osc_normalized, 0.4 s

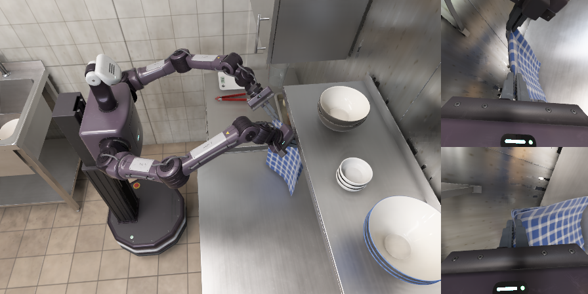R 816 -221 1196, 83 9 -56, -51 -30 -81, 4. L 743 -72 1200, 56 -64 -53, -81 -28 -51, 4. Camera 463 -913 2172, 3 59 -81, 100 -8 -2

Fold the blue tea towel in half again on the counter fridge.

[-0.002, -0.005, 0.002, 0.001, -0.009, -0.004, 0.89, 0.000, -0.007, 0.004, 0.003, -0.001, -0.005, 1.00]
